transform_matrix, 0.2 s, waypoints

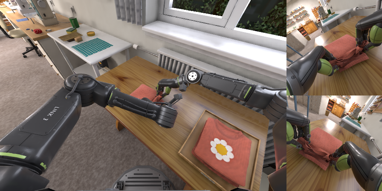R 528 -98 23, -9 28 -96, 57 80 18, 4, tips 16 33 124, 22 52 126, 1 52 124, -13 48 122, -28 49 109. L 431 -24 23, 30 -4 -95, -69 -70 -19, 5, tips 16 -33 124, 22 -53 127, 1 -53 125, -13 -48 122, -28 -49 109. Base. Head 0 49. Camera 99 -2 514, 66 0 -75, 0 -100 0
right matrix: -0.816 0.571 -0.091 0.528 0.531 0.802 0.275 -0.098 0.230 0.177 -0.957 0.023; gripper: 0.004; thumb: 0.016 0.033 0.124; index: 0.022 0.052 0.126; middle: 0.001 0.052 0.124; ring: -0.013 0.048 0.122; little: -0.028 0.049 0.109
left matrix: 0.662 -0.688 0.297 0.431 -0.712 -0.701 -0.036 -0.024 0.233 -0.188 -0.954 0.023; gripper: 0.005; thumb: 0.016 -0.033 0.124; index: 0.022 -0.053 0.127; middle: 0.001 -0.053 0.125; ring: -0.013 -0.048 0.122; little: -0.028 -0.049 0.109
base: 0.000 0.000 0.000
head: -0.002 0.851

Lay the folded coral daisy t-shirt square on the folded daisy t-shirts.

right matrix: -0.815 0.572 -0.091 0.529 0.532 0.802 0.273 -0.098 0.229 0.174 -0.958 0.020; gripper: 0.000; thumb: 0.021 0.077 0.100; index: 0.018 0.025 0.112; middle: 0.005 0.041 0.119; ring: -0.013 0.047 0.122; little: -0.027 0.049 0.109
left matrix: 0.664 -0.690 0.289 0.430 -0.712 -0.701 -0.039 -0.023 0.230 -0.179 -0.957 0.020; gripper: 0.000; thumb: 0.021 -0.077 0.101; index: 0.018 -0.024 0.112; middle: 0.004 -0.040 0.119; ring: -0.013 -0.048 0.121; little: -0.028 -0.050 0.109
